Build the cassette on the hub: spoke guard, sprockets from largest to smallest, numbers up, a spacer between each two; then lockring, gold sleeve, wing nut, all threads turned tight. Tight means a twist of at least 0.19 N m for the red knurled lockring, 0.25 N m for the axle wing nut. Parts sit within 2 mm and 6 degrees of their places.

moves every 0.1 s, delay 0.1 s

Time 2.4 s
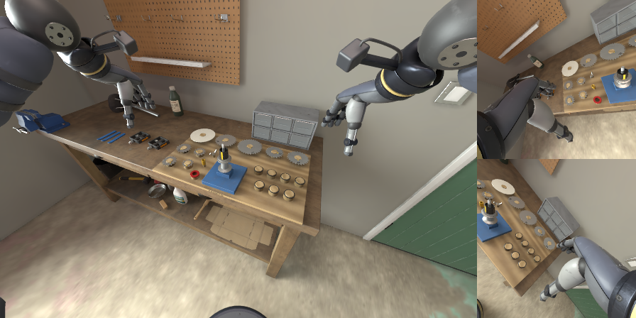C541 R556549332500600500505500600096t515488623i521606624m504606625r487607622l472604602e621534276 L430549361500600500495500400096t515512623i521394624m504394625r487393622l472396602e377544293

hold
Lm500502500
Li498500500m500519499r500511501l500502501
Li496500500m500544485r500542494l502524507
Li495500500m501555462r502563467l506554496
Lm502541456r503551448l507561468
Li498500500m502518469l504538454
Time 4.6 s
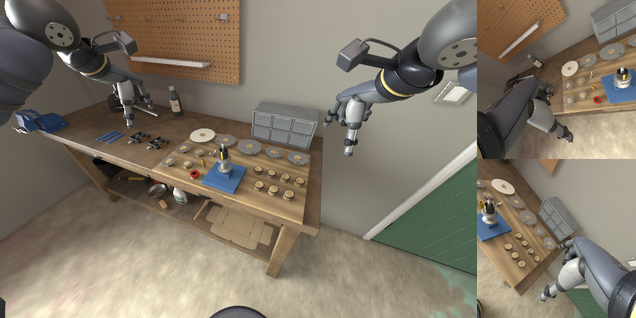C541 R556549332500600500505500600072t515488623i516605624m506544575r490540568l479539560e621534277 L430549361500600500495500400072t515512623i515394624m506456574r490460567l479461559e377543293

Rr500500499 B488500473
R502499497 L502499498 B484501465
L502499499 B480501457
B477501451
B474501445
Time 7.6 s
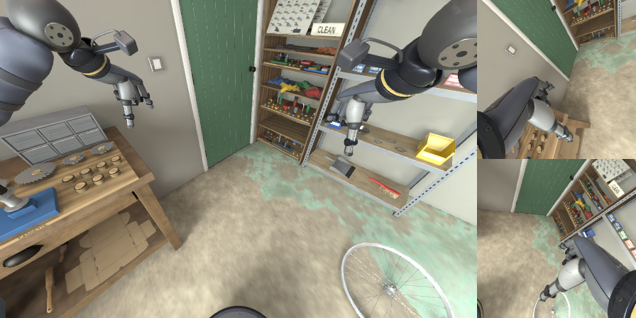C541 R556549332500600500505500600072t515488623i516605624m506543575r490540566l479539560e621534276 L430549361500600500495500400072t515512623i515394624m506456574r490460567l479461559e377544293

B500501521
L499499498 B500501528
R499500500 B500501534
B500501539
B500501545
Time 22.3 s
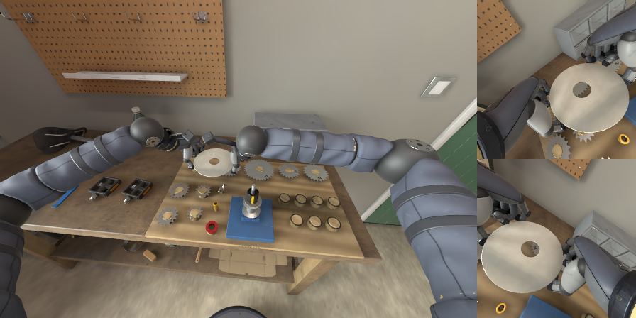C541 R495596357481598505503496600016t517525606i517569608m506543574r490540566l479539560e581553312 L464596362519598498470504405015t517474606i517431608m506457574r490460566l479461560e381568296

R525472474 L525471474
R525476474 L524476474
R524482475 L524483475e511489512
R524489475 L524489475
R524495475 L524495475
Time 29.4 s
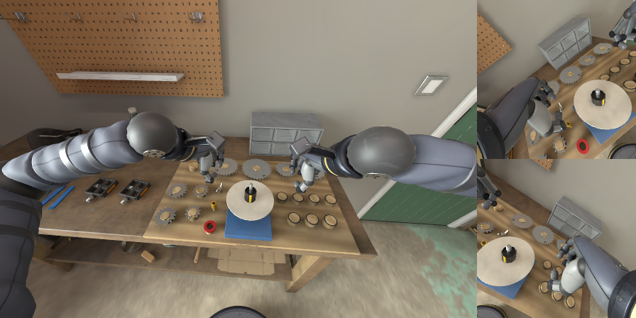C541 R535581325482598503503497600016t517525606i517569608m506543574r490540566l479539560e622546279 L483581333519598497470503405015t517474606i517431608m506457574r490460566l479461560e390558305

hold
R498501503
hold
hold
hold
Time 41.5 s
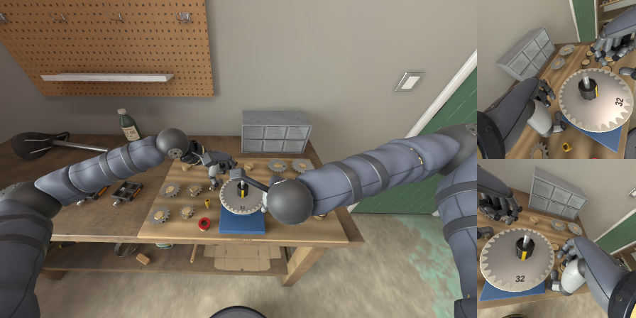C541 R519600322483598513546496589015t517526606i517569608m506543574r490540566l479539560e593541305 L488600344518598489432503426016t517475606i517431607m506457574r490460566l478461560e389571303

R510465495 L492465506
R510465495t499500500 L493464506
R508471496 L494470506
R505479497 L496479505
R502489499 L498489502
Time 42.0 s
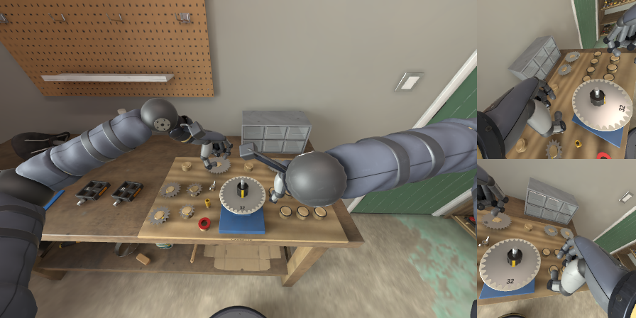C541 R523583320483598513546496589015t517526606i517569608m506543574r490540566l479539560e600532299 L484583348517598489432504426016t517475606i517431607m506457574r490460566l478461560e389562305

hold
hold
R500500500
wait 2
Rt500499502i500501502
Rt501494509i499509510m500501511
Rt501481516i501522516m499513533
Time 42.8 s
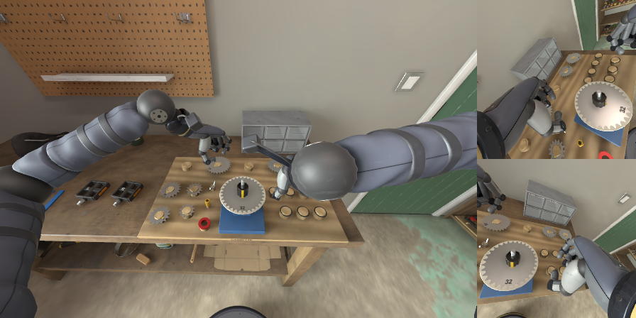C541 R524580320483598513546496589016t517525606i517569608m506543574r490540566l479539560e600530298 L483580348517598488432503426016t517475606i517431607m506457574r490460566l478461560e389561305

Rt500470515i503531513m499542547
Rt498470508i505524506m500554538
Rt499481501i505514500m501548517
Rt498492499i504505499m501526502
Rt499497499m501512499
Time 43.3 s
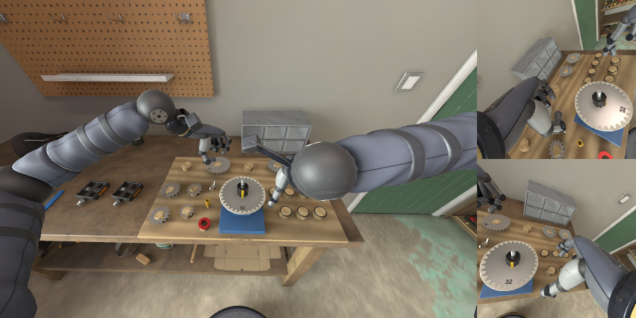C541 R524580320483598513546497589093t516491624i521604625m505595626r490540566l479539560e600530298 L483580348517598488432503426016t517475606i517431607m506457574r490460566l478461560e389561305

hold
R500500500500499500500t500507501i501494501m500496500
R502504501499496499500t500516501i501485501m500488500 L500498500
R505510503499491498500t500516501i500485501m500488500 L500495500
R510519506499483497500t500513500i500488500m500488500 L500494500
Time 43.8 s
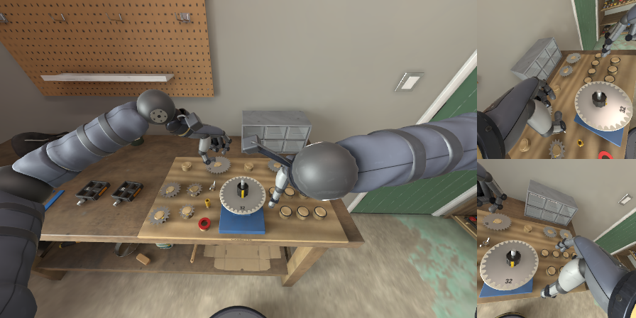C541 R524581320483598512544497590089t515495624i524598626m506600625r490540566l479539560e601531298 L483580348517598488432503426016t517475606i517431607m506457574r490460566l478461560e389561305

R514527509498475496500t500506500i500489500m500488500e535522476 L501494500
R517535511498469494500t500507500i500496500m500489500e538526470
R519540512499464493500i500496500m500495500e538530465
R519543512501462493500t500502500i500499500m500499500e533528464
R519542511502464493500t500510499i500494499m500496499r500500498l500500499e524521469
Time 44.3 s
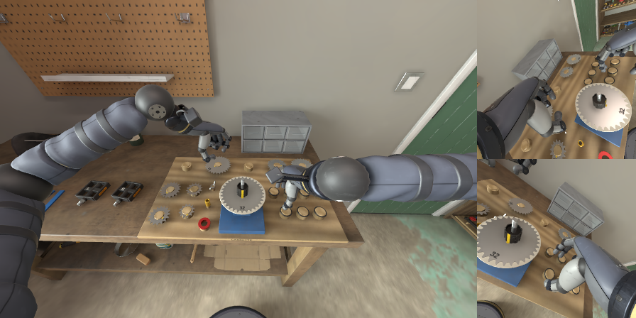C541 R532597325490599501496498600058t515511624i524584626m506583625r490540566l479539560e618543285 L483578348517598488432503426016t517475606i517431607m506457574r490460566l478461560e389560306

R516538509502470494500t500503500i500499500m500498500r500500499l501500500e516516478
R512532507502477496500t500511499i500495499m500494499r500500498l500500498e508511487
R507523504501485498500t500496500i500501500m500501500r500500501l500500501
R503514502501493499500i500501500
R501507501m500502501
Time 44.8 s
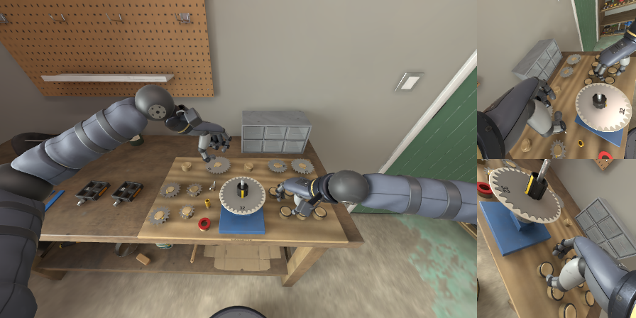C541 R540616329499600501448499586045t515519624i524579625m506579624r490540565l478539558e625551275 L483578348517598488432503426016t517475606i517431607m506457574r490460566l478461560e389560306

R500502500500499500500
hold
hold
hold
R500504500
R500508500500501501500
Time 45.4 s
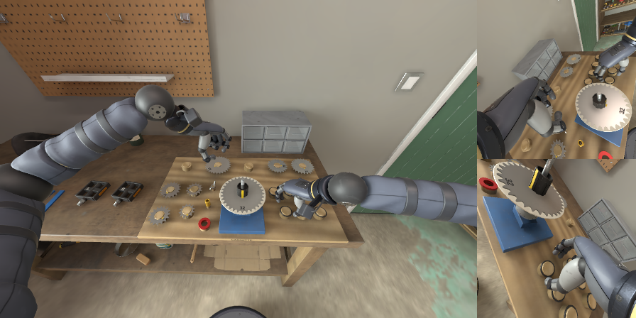C541 R540617329499600501446498584053t515513624i524581625m506581625r490540566l478539560e625552275 L483578348517598488432503426016t517475606i517431607m506457574r490460566l478461560e389560306

R500512499
R500514499
R499512500
R499509500
hold
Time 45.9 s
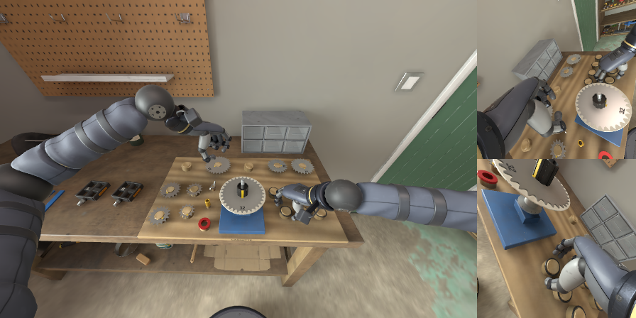C541 R540623329498600501447498585053t515513624i524581625m506581625r490540566l478539560e625555275 L483578348517598488432503426016t517475606i517431607m506457574r490460566l478461560e389560306

hold
R500500500
Rt500506500i500495500m500495500
hold
Ri500495500m500495500
Rt500504500i500495500m500495500
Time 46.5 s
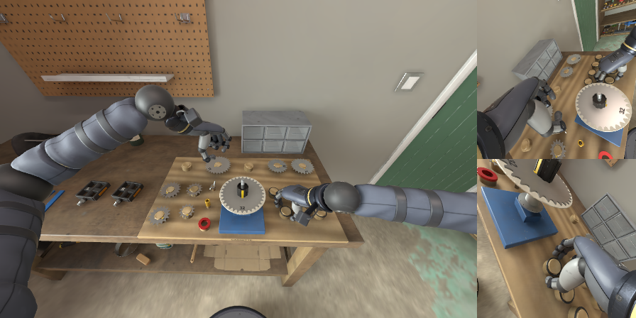C541 R540625329498600501447498585046t515516624i524577625m506577625r490540566l478539560e625556275 L483578348517598488432503426016t517475606i517431607m506457574r490460566l478461560e389560306

Ri500495500m500495500
Rt500503500i500496500m500495500
Rt500498500i500496500m500495500
Rt500502500i500499500m500499500l501500499
Rt500503500r500500498l501500498
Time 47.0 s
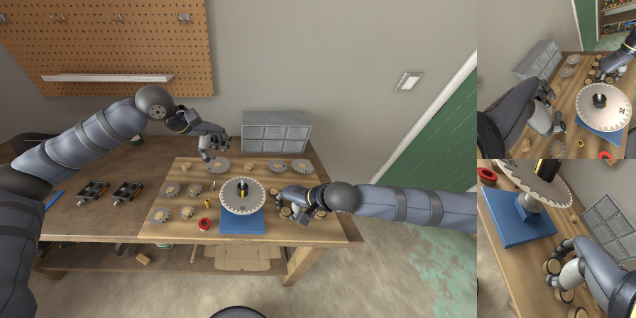C541 R540625329498600501447498585038t515518624i524571625m506571626r490540566l478539560e625556275 L484578348517598488432503426016t517475606i517431607m506457574r490460566l478461560e389560306

Rt500505500m500500499
Ri500499500r500500498l500501498
Rm500498500r500501498
Rm500498500
Rl500500499
R500499500
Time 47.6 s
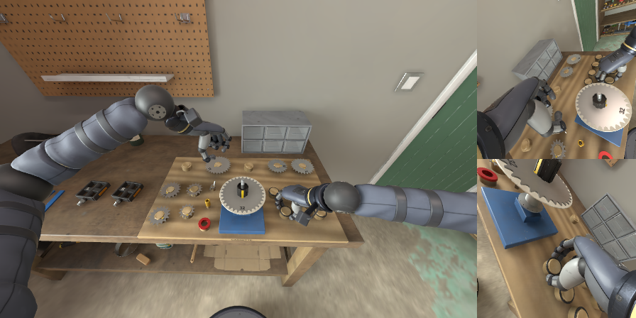C541 R540625329498600501447498585038t515519624i524572626m506572626r490541563l479540557e625556275 L484578348517598488432503426016t517475606i517431607m506457574r490460566l478461560e389560306

R500497500
R500494500
R500490500
R500490499
hold
